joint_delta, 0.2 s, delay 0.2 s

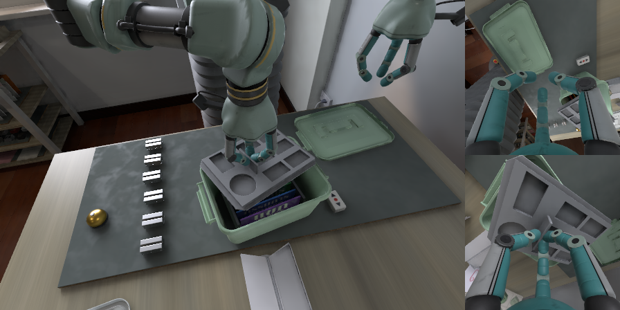R joints 90 20 -90 75 -123 108 89, 580 -92 195, -1 2 -100, -38 93 3, 2, tips 0 -12 145, 6 5 144, -6 5 144. L joints 86 42 -72 103 -139 133 18, 495 222 261, 0 0 -100, 99 12 0, 23, tips 0 20 146, 17 -10 146, -17 -10 146. Torso joints 362. Base. Camera 863 -173 554, -64 10 -76, 24 97 -7

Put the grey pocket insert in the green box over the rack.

R487494517461483503612498t500509495i490493493m509493494 Lt500500499i500500500m500500500 B500500500
